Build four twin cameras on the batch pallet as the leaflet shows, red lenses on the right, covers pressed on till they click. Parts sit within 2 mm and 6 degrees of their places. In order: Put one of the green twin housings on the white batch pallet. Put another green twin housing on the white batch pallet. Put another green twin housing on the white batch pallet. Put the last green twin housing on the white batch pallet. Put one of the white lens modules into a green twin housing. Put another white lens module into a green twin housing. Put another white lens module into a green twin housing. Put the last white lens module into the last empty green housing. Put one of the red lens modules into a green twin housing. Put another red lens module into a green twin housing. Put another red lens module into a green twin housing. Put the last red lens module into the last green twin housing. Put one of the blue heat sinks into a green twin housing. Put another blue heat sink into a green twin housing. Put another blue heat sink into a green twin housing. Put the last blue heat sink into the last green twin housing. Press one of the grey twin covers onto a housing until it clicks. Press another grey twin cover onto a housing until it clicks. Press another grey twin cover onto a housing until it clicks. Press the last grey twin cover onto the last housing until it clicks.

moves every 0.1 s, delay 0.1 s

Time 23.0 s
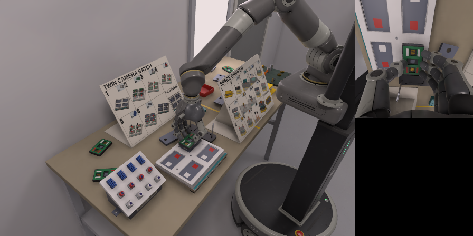C536 R513664448500600499421500561031t500472676i530526678m500526678r470526678e586534476

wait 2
R501502500501500500500
R502505499
R501507499
R500506500
R500505500
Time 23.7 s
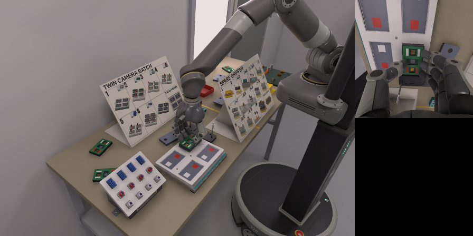C536 R514666447500600500421500561031t500472676i530526678m500526678r470526678e585535475

R500504500
hold
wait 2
Rt500508498i500497499m500496499r500496499
R501499501t500502499i500501499m500501499r500501499
Rt500495500i500506500m500506500r500506500
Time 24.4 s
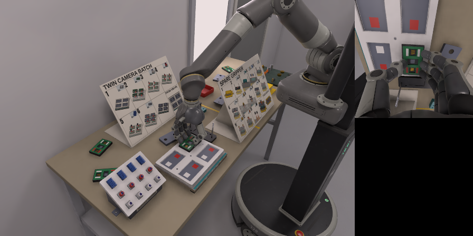C536 R514668447500600500421500561031t500472676i530526678m500526678r470526678e585536475

R500499500t500492500i500508500m500508500r500508500
Rt500491500
Rt500495500
R501498501i500501500
R502491508500499500500
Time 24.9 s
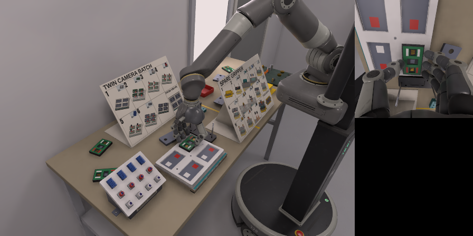C536 R514668448500600500421500561046t500464676i530533678m500533678r470533678e585536475

R503481517500498500500
R506471527500496500500
R508466534500494500500
R509466538500494499500
R509469541500494499500
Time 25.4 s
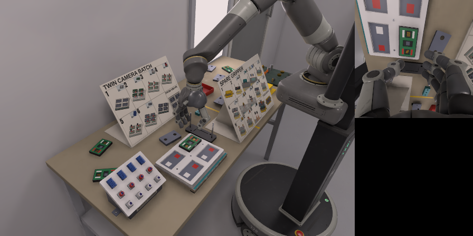C536 R516654461499600500417499555046t500464676i530534678m500534678r470534678e591527483

R509473543500493499500
R510476544500493499500
R511480545500493500500
R513484546501493500500
R514486547501493499500
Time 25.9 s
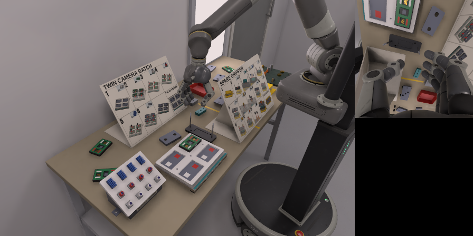C536 R522641485499600500410499544046t500464676i530534678m500534678r470534678e602516495

R515488548500492499500
R516491549500492499500
R518494550501492499500
R518496550501492499500
R519497550500492500500
